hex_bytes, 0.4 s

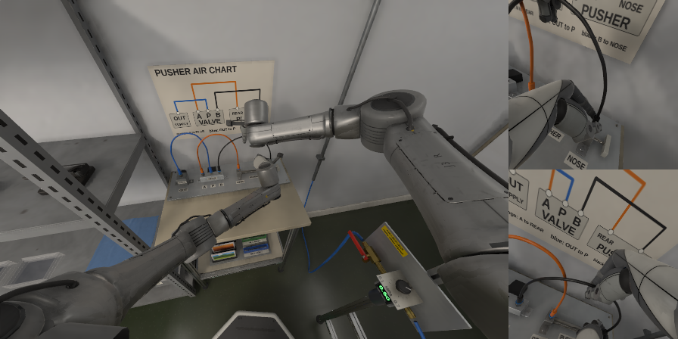R -43 435 644, -11 98 13, -9 -14 99, 0, tips 17 44 135, 18 55 135, 7 48 67, -11 46 60. L 82 588 663, 52 61 60, 75 0 -66, 0, tips 17 -39 133, 18 -61 135, 7 -48 68, -11 -47 61. Base. Head 3 44. Camera 670, 0 70 72, 100 0 0

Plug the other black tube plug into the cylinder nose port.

800800800800800800FFF8008008008008008008008008008008008007E27FF81B800800800FFF7F47FE7FF80980F7FB800800800800800800800800800800800
